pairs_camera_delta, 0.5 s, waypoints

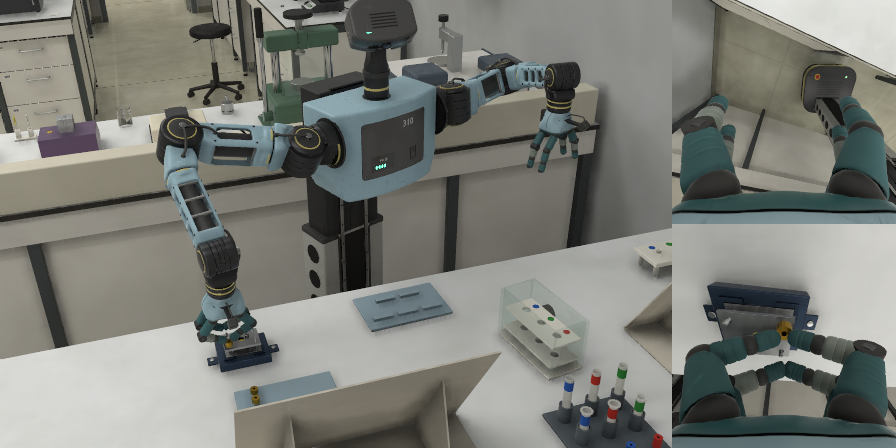R -231 241 1527, -1 81 59, -92 22 -32, 5, tips 19 -10 109, 19 11 109, -19 6 108, -19 -5 108. L 565 -170 1882, 4 88 48, -81 31 -50, 112, tips 19 66 131, 19 -66 131, -19 -66 131, -19 66 131. Base. Camera 988, -4 -88 -48

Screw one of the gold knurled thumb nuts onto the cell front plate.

R: position x=+24 y=+3 z=-6 rotation rx=+3.1 ry=+67.1 rz=+36.9 grip=-5 thumb thumb_x=+0 thumb_y=+5 thumb_z=-4 index index_x=+0 index_y=-8 index_z=-6 middle middle_x=+0 middle_y=-6 middle_z=-5 ring ring_x=+0 ring_y=+7 ring_z=-5 | L: position x=+1 y=+1 z=+0 | base forward=+0 left=+0 turn_left=+0.0
